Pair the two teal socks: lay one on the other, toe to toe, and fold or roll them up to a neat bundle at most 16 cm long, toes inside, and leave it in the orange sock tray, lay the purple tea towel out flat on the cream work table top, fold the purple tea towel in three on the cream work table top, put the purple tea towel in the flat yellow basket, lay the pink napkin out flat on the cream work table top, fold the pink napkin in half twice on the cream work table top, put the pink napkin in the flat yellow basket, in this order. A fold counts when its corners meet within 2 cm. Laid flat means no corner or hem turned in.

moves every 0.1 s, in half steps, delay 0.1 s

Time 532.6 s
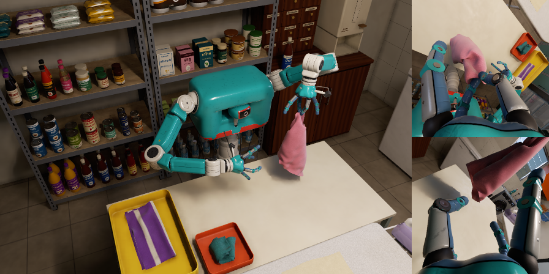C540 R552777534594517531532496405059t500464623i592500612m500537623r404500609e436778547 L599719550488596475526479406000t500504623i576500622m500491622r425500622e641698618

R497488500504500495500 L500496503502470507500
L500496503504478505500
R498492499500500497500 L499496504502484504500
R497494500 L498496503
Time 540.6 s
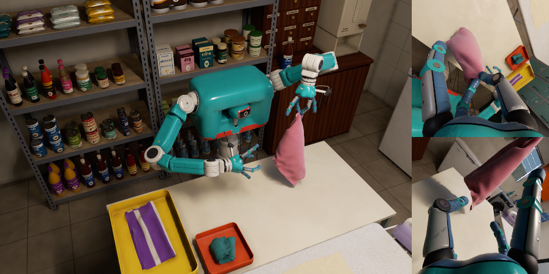C540 R552776534594513531532496405059t500464623i592500612m500537623r404500609e436780547 L599719550488596475544483412000t500504623i576500622m500491622r425500622e640698619

hold
hold
hold
hold
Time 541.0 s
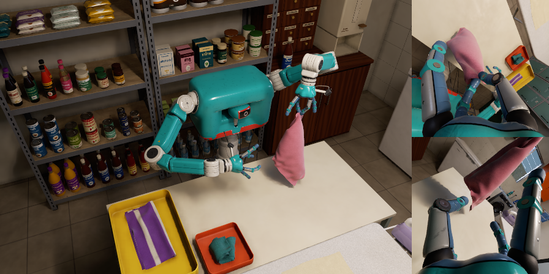C540 R552776534594513531532496405059t500464623i592500612m500537623r404500609e436780547 L599719550488596475544483412000t500504623i576500622m500491622r425500622e640698619

hold
hold
hold
hold
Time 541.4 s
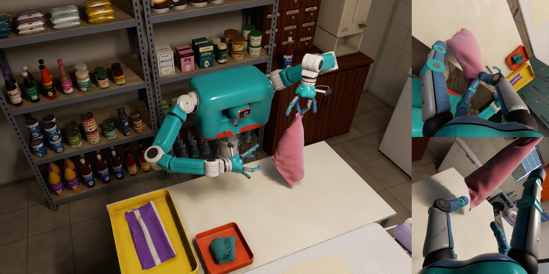C540 R552776534594513531532496405059t500464623i592500612m500537623r404500609e436780547 L599719550488596475544483412000t500504623i576500622m500491622r425500622e640698619

hold
hold
hold
hold
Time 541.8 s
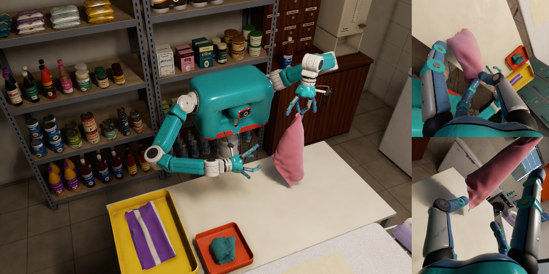C540 R552776534594513531532496405059t500464623i592500612m500537623r404500609e436780547 L599719550488596475544483412000t500504623i576500622m500491622r425500622e640698619

hold
hold
hold
hold
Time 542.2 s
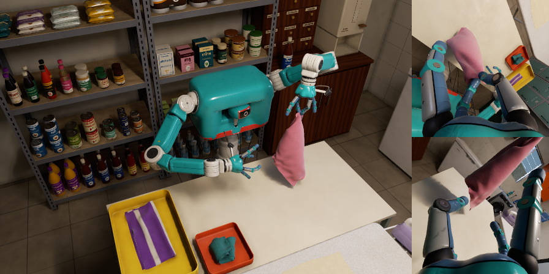C540 R552776534594513531532496405059t500464623i592500612m500537623r404500609e436780547 L599719550488596475544483412000t500504623i576500622m500491622r425500622e640698619

hold
hold
hold
hold
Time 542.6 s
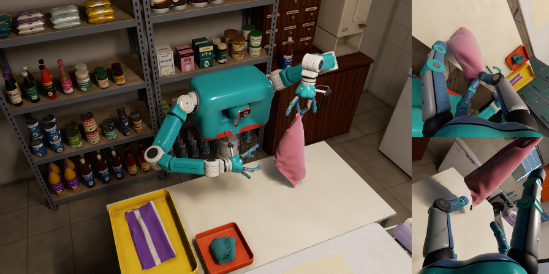C540 R552776534594513531532496405059t500464623i592500612m500537623r404500609e436780547 L599719550488596475544483412000t500504623i576500622m500491622r425500622e640698619

hold
hold
hold
hold
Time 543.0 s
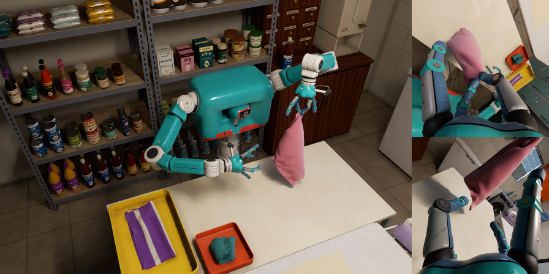C540 R552776534594513531532496405059t500464623i592500612m500537623r404500609e436780547 L599719550488596475544483412000t500504623i576500622m500491622r425500622e640698619

hold
hold
hold
hold
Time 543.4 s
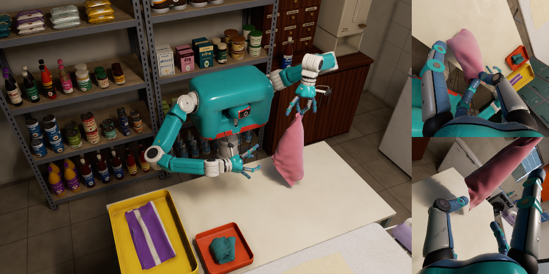C540 R552776534594513531532496405059t500464623i592500612m500537623r404500609e436780547 L599719550488596475544483412000t500504623i576500622m500491622r425500622e640698619

hold
hold
hold
hold
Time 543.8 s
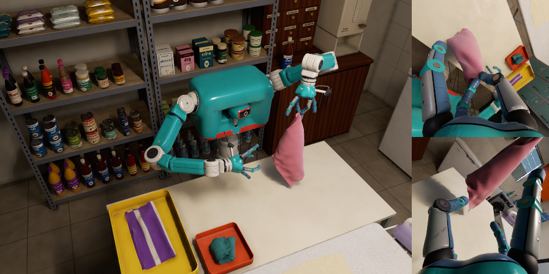C540 R552776534594513531532496405059t500464623i592500612m500537623r404500609e436780547 L599719550488596475544483412000t500504623i576500622m500491622r425500622e640698619

hold
hold
R500492503 L498490503
R500480503e508502506 L498480503e500486500
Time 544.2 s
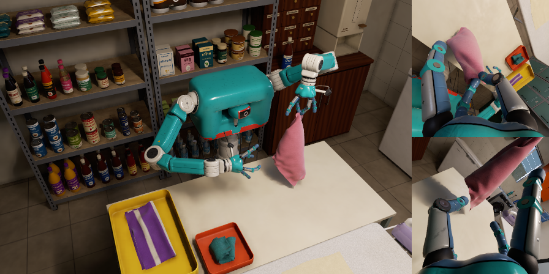C540 R552776534594513531532496405059t500464623i592500612m500537623r404500609e436780547 L599719550488596475544483412000t500504623i576500622m500491622r425500622e640698619

R499466502e513502512 L498466503e501476498
R499454502e515492513 L499454504e501468496
R499446502e516482509 L500446503e498466493
R499444502e514476508 L499442502e495462494
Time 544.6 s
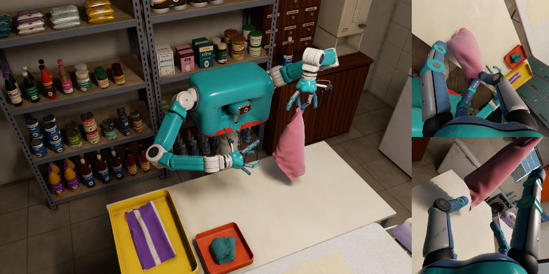C540 R552766534594513531532496405059t500464623i592500612m500537623r404500609e439778549 L599710550488596475544482412000t500504623i576500622m500491622r425500622e640691618

R499450502e512474507 L499450502e498462496
R499452502e511472505 L500454503e500462497
R500454503e511472505 L499456502e500464497
R500458503e510474507 L499456502e500464497
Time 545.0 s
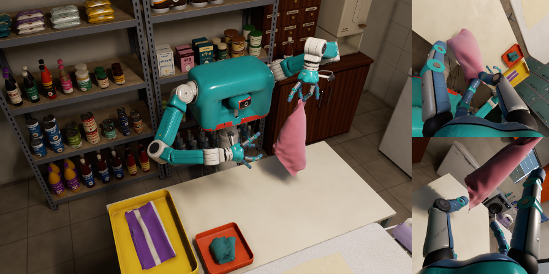C540 R552757534594513531532496405059t500464623i592500612m500537623r404500609e441773551 L599701550488596475544482412000t500504623i576500622m500491622r425500622e639685617

R499458502e510474507 L499456502e500464497
R499456502e510472507 L499456502e500464497
R500456503e511472505 L500456503e500464497
R500456503e512474507 L500456503e501466496
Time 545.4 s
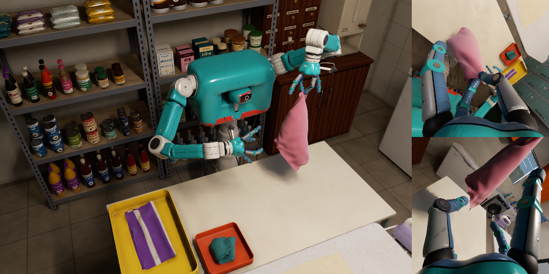C540 R552748534594513531532496405059t500464623i592500612m500537623r404500609e443766553 L598691550488596475544482412000t500504623i576500622m500491622r425500622e639675617

R499464502e513478509 L500464500e505470496
R499478502e512490511 L500478500e508480496
hold
hold
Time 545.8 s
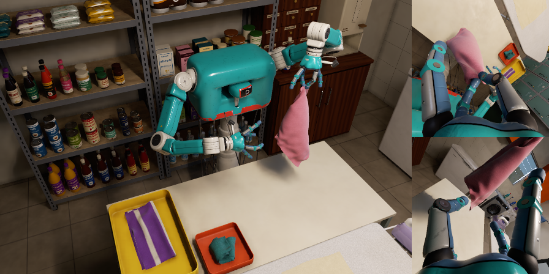C540 R552743534594513531532496405059t500464623i592500612m500537623r404500609e445763555 L599687550488596475544482412000t500504623i576500622m500491622r425500622e640670616

hold
R499494502500500500500 L498494503
hold
hold
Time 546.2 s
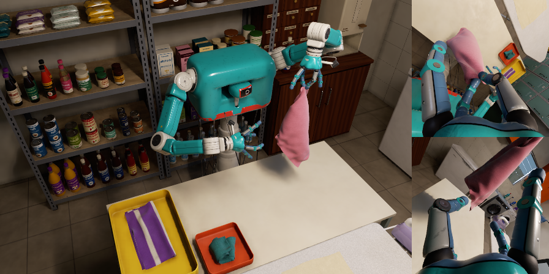C540 R552743534594513531532496405059t500464623i592500612m500537623r404500609e445763554 L599687550488596475544483412000t500504623i576500622m500491622r425500622e640671616

hold
R499510502503500492500 L494492505
R498526503506502485500 L487486508497500500500
R499544504508504476500 L479482512
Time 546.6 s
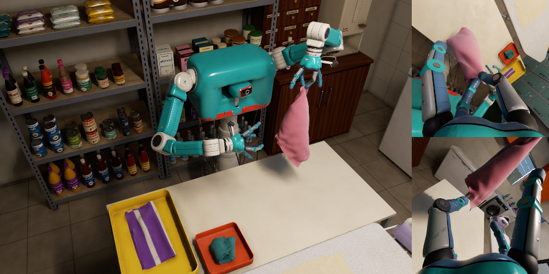C540 R552746534595509531531497405059t500464623i592500612m500537623r404500609e446765556 L598686550488596475544482412000t500504623i576500622m500491622r425500622e640670616

R502554507510506470500 L477478515496500502500
R505558506510506465500 L475476514496500502500
R507554508510506465500 L474474515496500502500
R507552508510506465500 L474476515496500502500
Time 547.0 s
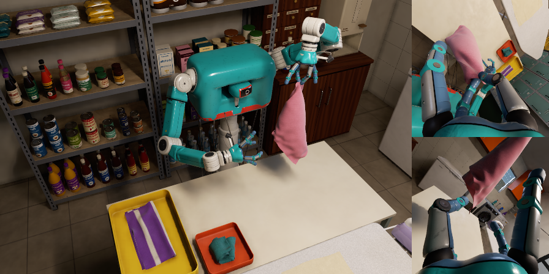C540 R552759535595482526526497404059t500464623i592500612m500537623r404500609e453783572 L592682553487595472544480412000t500504623i576500622m500491622r425500622e638668617

R510550510510506465500 L474476515496500502500
R517546510510506465500 L475474517496500502500
R523542509510504465500 L475474517496500502500
R533542512509502464500 L475474517496500502500
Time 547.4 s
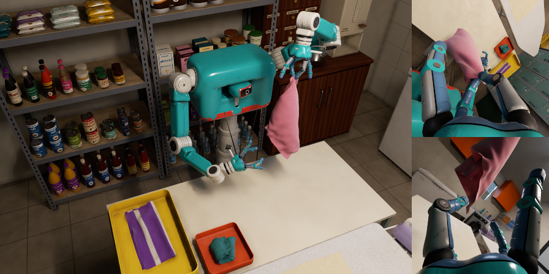C540 R556769536587456520522498402059t500464623i592500612m500537623r404500609e466791584 L587677556486594469544478413000t500504623i576500622m500491622r425500622e636665618

R541540515508504466500 L477474515
R547534517508504469500 L478476513497500500500
R549528518507504470500 L478480513496500502500
R541518515505502476500 L482484511496500502500
